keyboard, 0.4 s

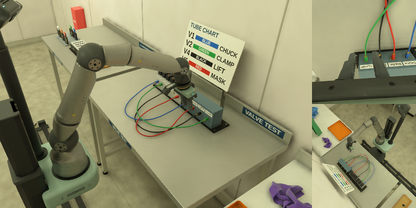R 143 708 1008, 21 97 15, -55 -1 84, 32. Base. Camera 907, 0 57 82, 100 0 0

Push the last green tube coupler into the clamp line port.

esc
